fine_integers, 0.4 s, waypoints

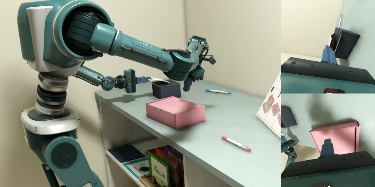R 535 -5 934, -2 42 -91, 5 -90 -42, 0. L 550 376 908, 99 -13 -4, -4 0 -100, 0. Base. Camera -320 -1356 1338, 42 87 -25, 89 -45 -8
53482,-511,93418,-27047,-789,159,0,55047,37618,90815,-11749,13320,-12810,0,0,0,0

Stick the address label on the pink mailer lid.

53480,-507,93418,-27049,-789,158,5,53311,37372,94958,-11732,13259,-12787,0,2,16,0
